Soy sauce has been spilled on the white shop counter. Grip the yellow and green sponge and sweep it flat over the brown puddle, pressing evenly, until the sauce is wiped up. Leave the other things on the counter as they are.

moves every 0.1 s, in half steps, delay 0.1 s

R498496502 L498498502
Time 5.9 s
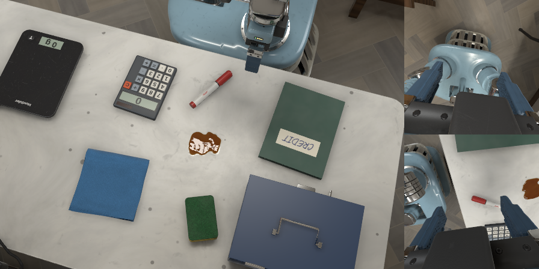C569 R531726389500600500473500404094e546704458 L623726488500600500473500404094e593705552

R496498496498502500500
R492502484496508498500
R485508466494516494500 L500496502
R478512443492524492500
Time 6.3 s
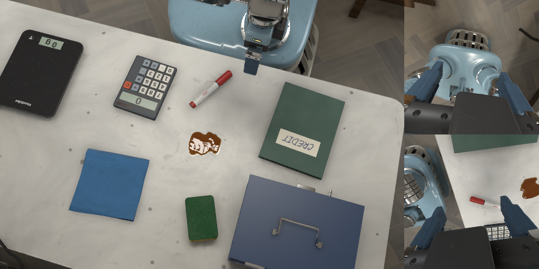C569 R530727387501600499469499405094e545704458 L623726489500600500473500404094e593705552

R472516429488530490500
R468518421486534490500
R466520419486536490500
R467520417486536490500
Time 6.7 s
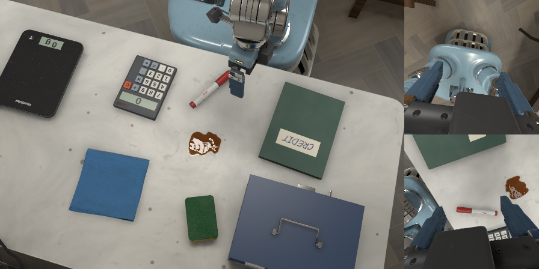C569 R525730372506599491450495413094e544704449 L623726488500600500473500404094e593705552

R467520415484536490500
R467518417484534490500
R467518417484536490500
R467518415486536490500
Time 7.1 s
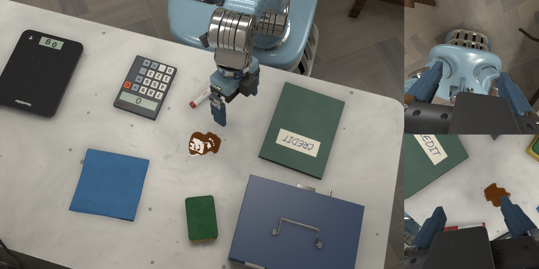C569 R519735356510597480431493428094e541706438 L623726488500600500473500404094e593705552

R465518415486536490500
R467518417484534490500
R465518417484536490500
R465518417484536488500
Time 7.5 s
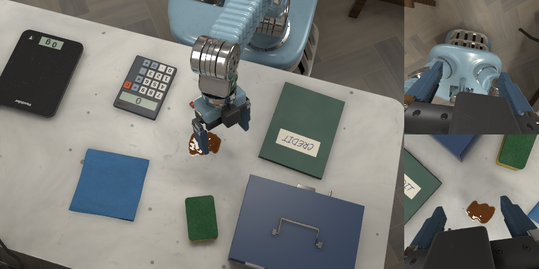C569 R512739339511594469415493447094e538710426 L623726488500600500473500404094e593705552

R465518417484534488500
R465516417484536490500
R465516417486536490500
R466516419486534490500
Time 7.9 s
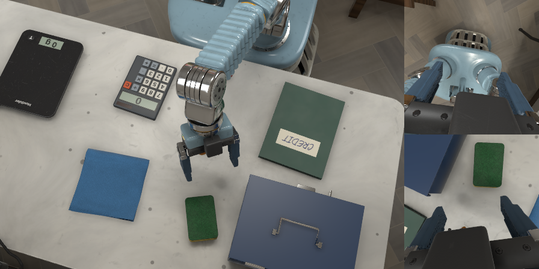C569 R505743322509590458405496470094e535717415 L623726488500600500473500404094e593705552

R472514433488528492500
R479506455490520494500
R489500476
R494498490496504500500
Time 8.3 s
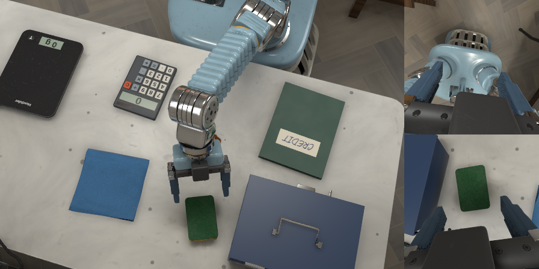C569 R500746310506587451401500487094e531724405 L623726488500600500473500404094e593705552

hold
hold
hold
hold
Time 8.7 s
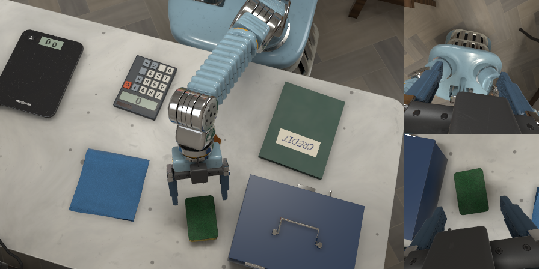C569 R500746309506587450401500488094e531725405 L623726489500600500473500404094e593705552

hold
R498494504
R498492504
hold
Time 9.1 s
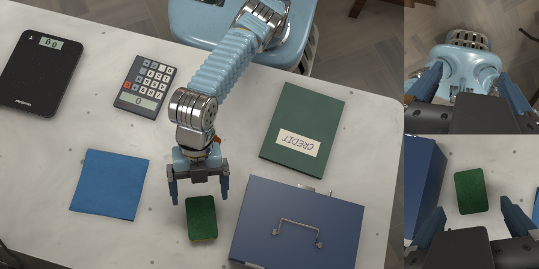C569 R500746310506587450401500488094e531725405 L623726488500600500473500404094e593705552

hold
hold
R500506492
R503516480
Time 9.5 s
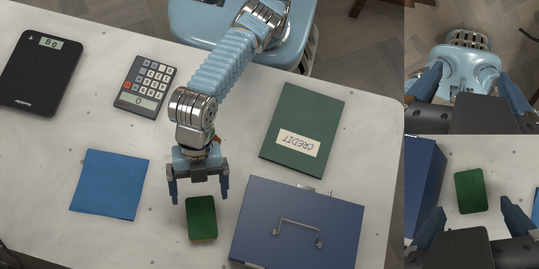C569 R500746310506587450401499488094e531725405 L623726488500600500473500404094e593705552

R503532464
R503540458
R503542464
R503536476
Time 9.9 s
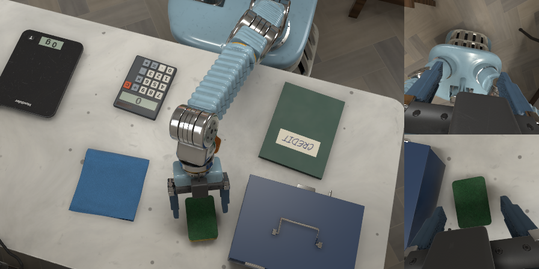C569 R501753302506587451401500488094e529729400 L623726488500600500473500404094e593705552

R500528488e498500500
R500524494e498496504
R498514498500502500500
hold
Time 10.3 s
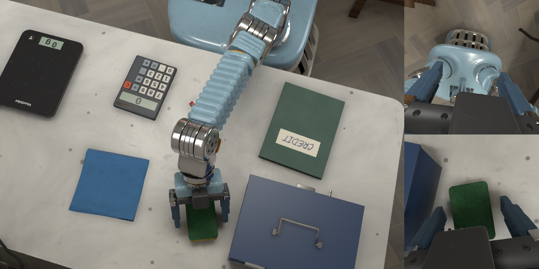C569 R501759300506587450401500488094e529730399 L623726488500600500473500404094e593705552

hold
hold
R500496502498500500460
R500496502500500500460
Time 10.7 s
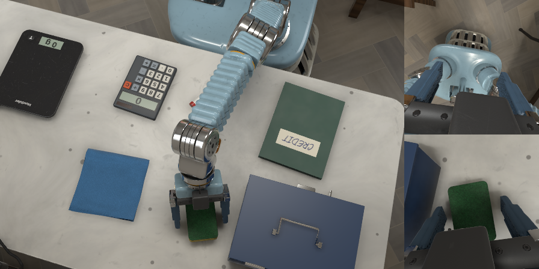C569 R501760299505587451401500488093e529730399 L623726488500600500473500404094e593705552

R500496502500500500460
R500496502500500500473
hold
hold
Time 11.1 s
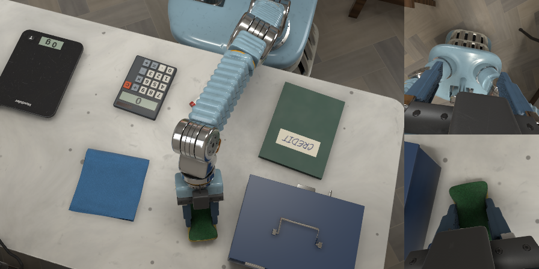C569 R501759300505587450401499488046e529730399 L623726489500600500473500404094e593705552

R498496504
R496484508500500500497
R494468516
R489450534
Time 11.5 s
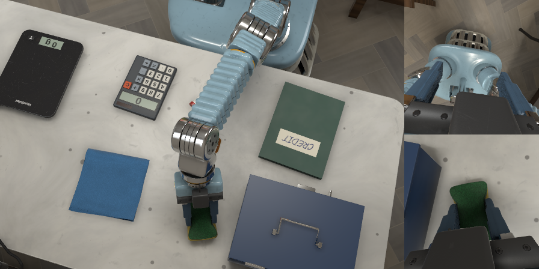C569 R501758300505587450401499488045e529730399 L623726488500600500473500404094e593705552

R482444553
R474454577
R467476595
R463490607
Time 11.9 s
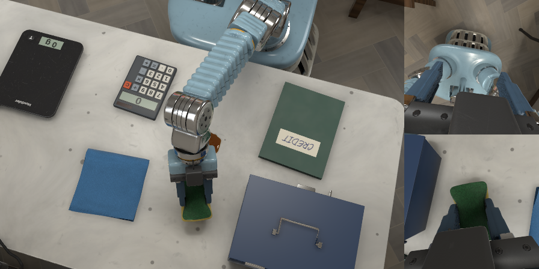C569 R497750311505586450401499488045e530724406 L623726488500600500473500404094e593705552

R463496611
R463500607
R467506597
R474516573
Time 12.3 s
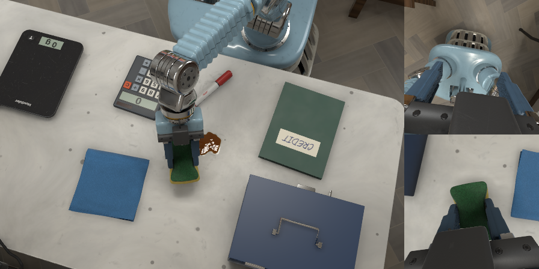C569 R490750332505586450401499488045e535713422 L623726489500600500473500404094e593705552

R482526551
R489534532
R493536524
R496534516
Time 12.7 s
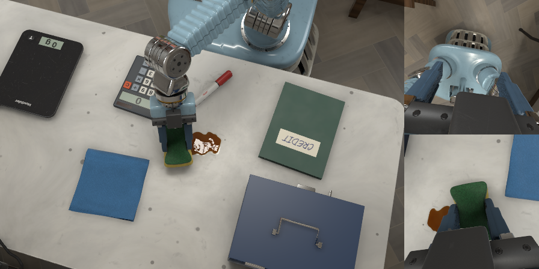C569 R487756342505586450401499488045e537709429 L623726488500600500473500404094e593705552

R496530514
R496516508
R498508506
hold
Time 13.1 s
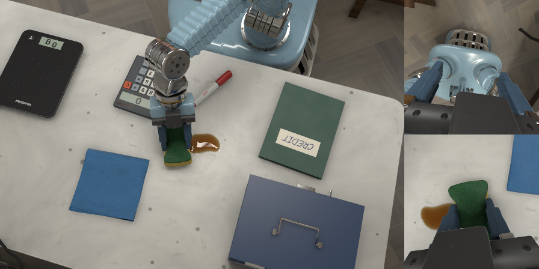C569 R486760343505586450401499488045e538709431 L623726489500600500473500404094e593705552

hold
hold
R510502504
R524500507
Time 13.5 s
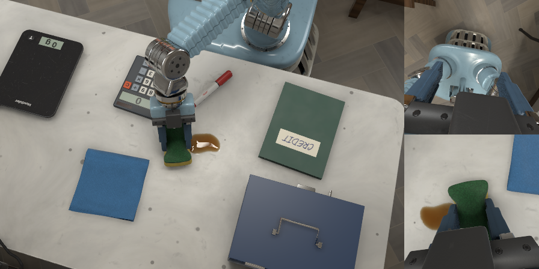C569 R486760344505586450401499488045e538709431 L623726488500600500473500404094e593705552

R538500507
R546500505
R548502505
R552500508
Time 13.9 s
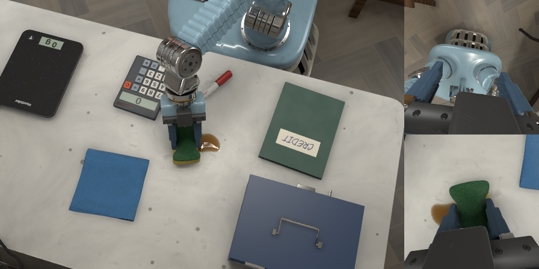C569 R493760345505586450401499489045e540707435 L623726489500600500473500404094e593705552

R550500508
R550500508
R550500506e519496519
R550500506
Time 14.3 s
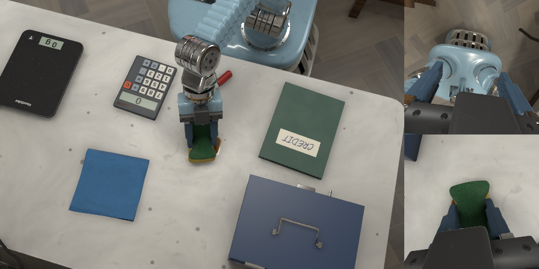C569 R502760346505586450401499489045e543705441 L623726488500600500473500404094e593705552

R550500506
R548502507
R542500507
R532500505
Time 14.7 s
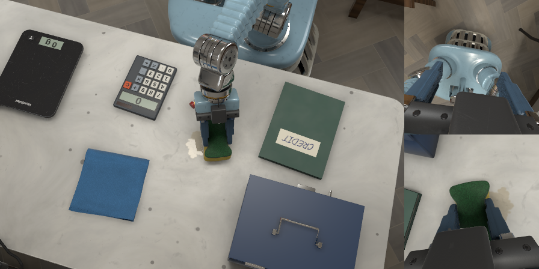C569 R511761347505586450401499489045e547705445 L623726489500600500473500404094e593705552

R506500500
R478502497
R460502497
R452500495
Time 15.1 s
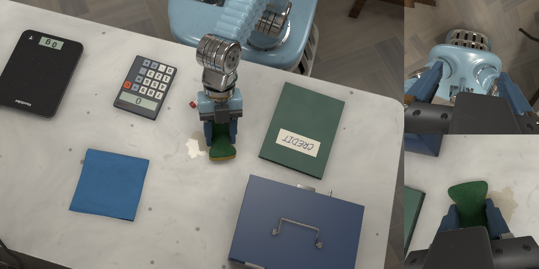C569 R511761347505586450401499488045e547705446 L623726489500600500473500404094e593705552

R450500494
R450500494
R450502496
R448502496
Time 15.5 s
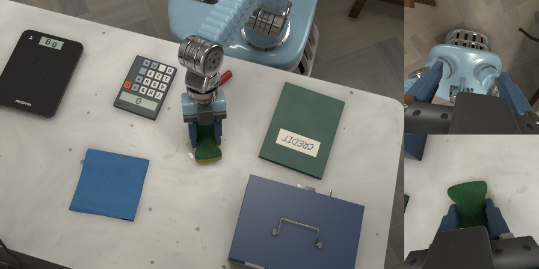C569 R502760346506586450401500488045e544705441 L623726489500600500473500404094e593705552

R450500494
R448500494
R448500494
R450502496
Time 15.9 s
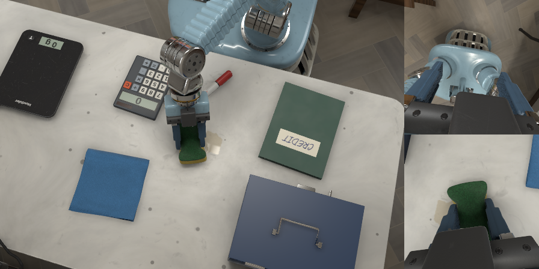C569 R493760345506586450401500488045e541707436 L623726488500600500473500404094e593705552

R454500497
R462500497
R474500497
hold
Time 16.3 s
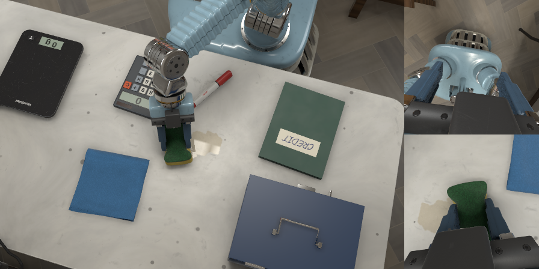C569 R485760344506587450401500488045e538709431 L623726488500600500473500404094e593705552

hold
hold
R498488496
R502470488
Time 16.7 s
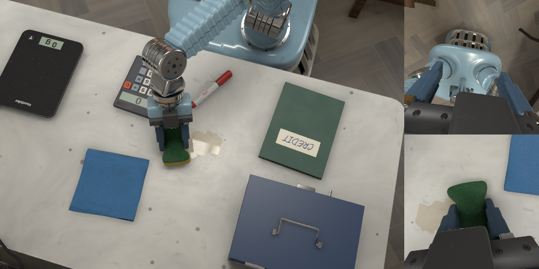C569 R485760343506586450401500488045e537709430 L623726488500600500473500404094e593705552

R509450474
R515438460
R524450437
R533470417
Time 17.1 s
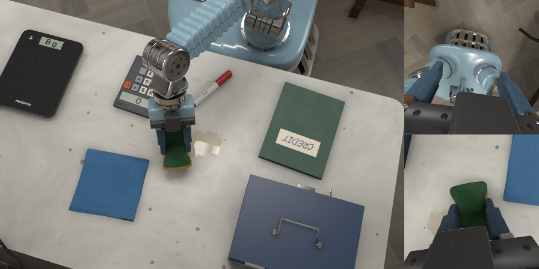C569 R487751337505587450401499488045e536711427 L623726489500600500473500404094e593705552

R537488403
R541494397
R539498395
R539504403
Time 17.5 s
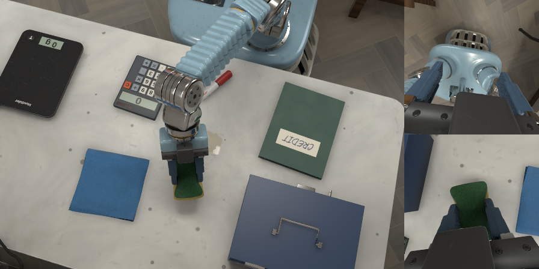C569 R494749318505587451401500488045e532718414 L623726488500600500473500404094e593705552

R530512423
R522520443
R511528462
R509532474
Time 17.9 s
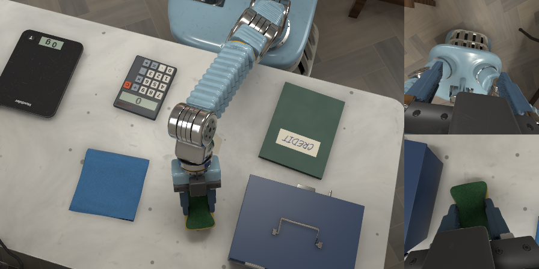C569 R500753304505587451401499488045e529729401 L623726488500600500473500404094e593705552

R507532482
R504526488
R500516494
hold
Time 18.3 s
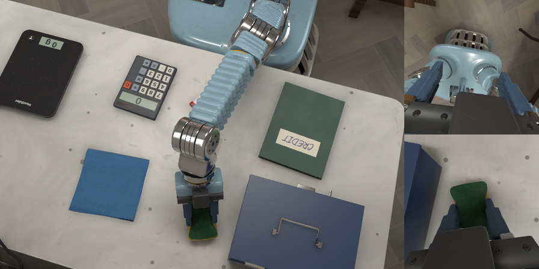C569 R501759300505587450401499488045e530730399 L623726488500600500473500404094e593705552

hold
R500498500500500500540
R500498500500500500540
R500498500500500500540
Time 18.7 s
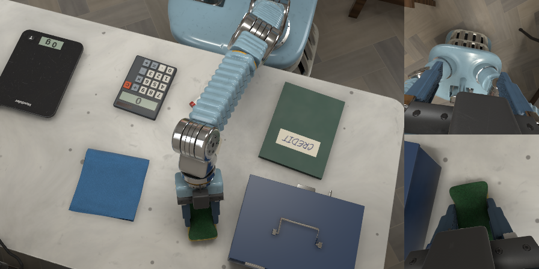C569 R501759300505587450401499488058e530730399 L623726488500600500473500404094e593705552

R498496502500500500529
hold
hold
R500494502
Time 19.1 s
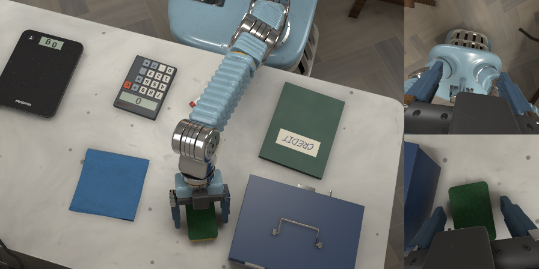C569 R501759299505587451401499488094e530731398 L623726488500600500473500404094e593705552

R500484506
R500472510
R497450518
R499432528
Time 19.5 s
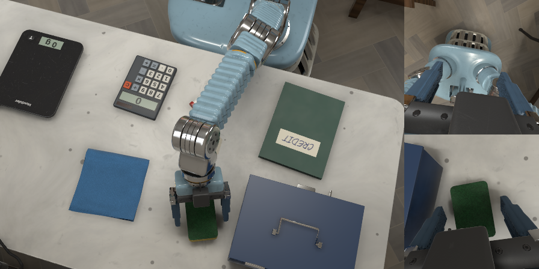C569 R501756300505587450401499488094e530731398 L623726488500600500473500404094e593705552

R501422546
R504420562
R504426570
R504434568
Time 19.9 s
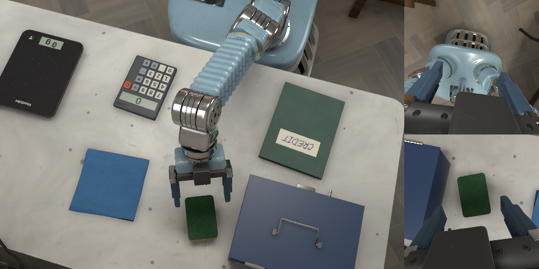C569 R501742310505587450401499488094e529727402 L623726489500600500473500404094e593705552

R502450552500500498500
R501468536
R499484518
hold
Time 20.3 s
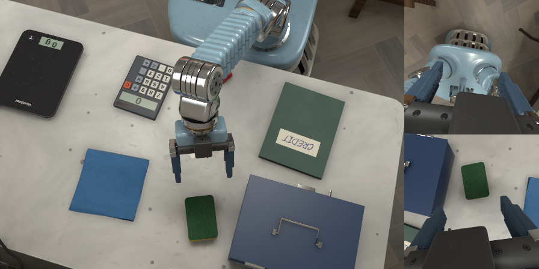C569 R502734319506587450401500489094e531721410 L623726488500600500473500404094e593705552

R500496502
hold
hold
hold
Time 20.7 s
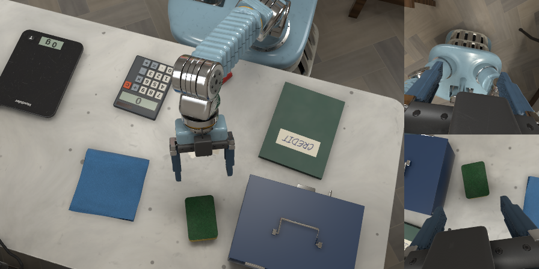C569 R502733319506587450401500488094e532721410 L623726488500600500473500404094e593705552

hold
hold
hold
hold
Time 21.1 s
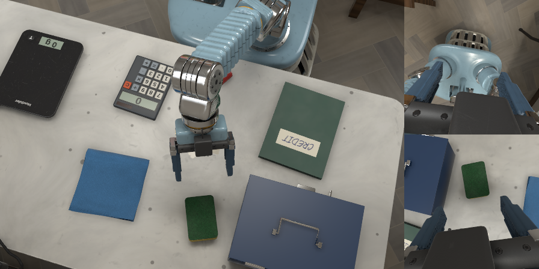C569 R502733319506587450401500488094e532721410 L623726488500600500473500404094e593705552

hold
hold
hold
hold
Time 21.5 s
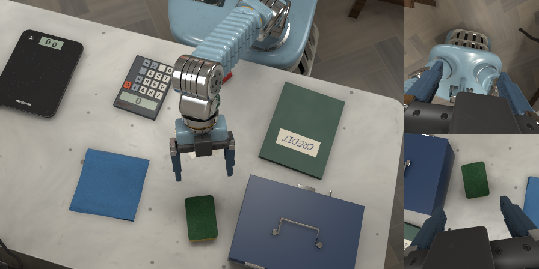C569 R502733319506587450401500488094e532721410 L623726488500600500473500404094e593705552

hold
hold
hold
hold
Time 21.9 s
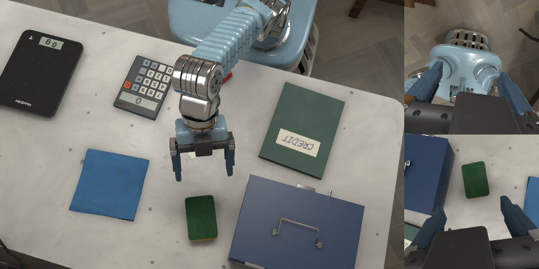C569 R502733319506587450401500488094e532721410 L623726488500600500473500404094e593705552

done
